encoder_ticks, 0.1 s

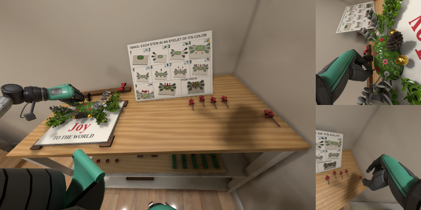R joints 152 -2 -86 62 86 -108 78, 519 69 1195, 9 -2 -100, 93 -35 9, 11, tips 15 29 124, 15 65 125, 6 44 74, -10 40 66, -21 39 59. L joints 126 128 -95 85 125 -65 -101, 323 696 876, 49 31 -82, -74 65 -19, 0, tips 16 -41 124, 17 -51 125, 6 -44 64, -10 -42 57, -21 -42 52. Torso joints 130. Base. Head 34 28. Camera 199 51 1170, 57 49 -66, 54 -83 -16
3777,2030,1070,2753,3032,823,2940,11,15,29,124,15,65,125,6,44,74,-10,40,66,-21,39,59,3476,3506,966,3018,3472,1305,904,0,16,-41,124,17,-51,125,6,-44,64,-10,-42,57,-21,-42,52,130,0,0,2048,2434,2367

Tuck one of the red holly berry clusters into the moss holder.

3777,2028,1070,2750,3031,824,2939,11,15,29,124,15,65,125,7,43,74,-10,40,65,-21,39,59,3477,3509,962,3020,3472,1306,903,0,17,-47,122,18,-45,123,6,-45,65,-10,-43,57,-21,-42,52,130,0,0,2048,2434,2367
